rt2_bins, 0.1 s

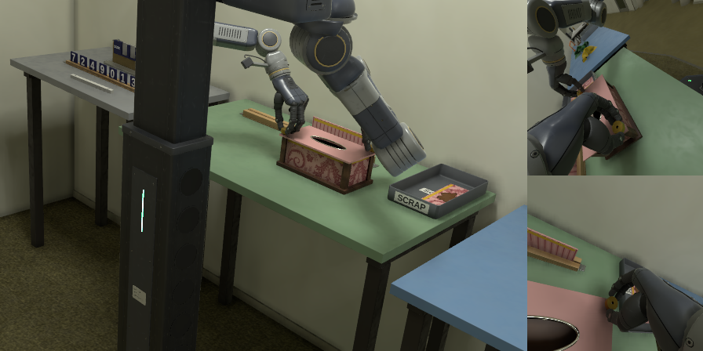R 510 -106 111, 0 0 -100, 95 -33 0, 21, tips 13 28 124, 24 64 124, 7 63 125, -10 43 56, -22 42 51. L 405 112 112, 0 -1 -100, 5 100 -1, 18, tips 15 -30 124, 24 -63 125, 6 -63 125, -10 -43 56, -22 -42 51. Base. Camera -1059 -1070 764, 70 60 -39, 68 -73 10

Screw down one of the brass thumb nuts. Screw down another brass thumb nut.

0 128 127 128 128 128 149 188 128 127 128 128 129 128 128 130 128 128 128 128 128 128 128 128 128 128 128 128 128 245 128 128 128 128 128 128 128 128 128 128 128 128 128 128 128 128 128 128
